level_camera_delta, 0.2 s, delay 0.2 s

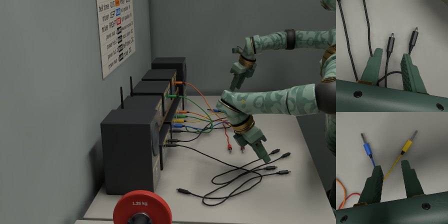R 273 509 1961, -31 90 31, 72 0 70, 30. L 272 570 1333, 49 86 14, 28 0 -96, 30. Base. Camera 622, -1 30 95, 100 4 0

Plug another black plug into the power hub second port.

R500500500 L503505502500500501500
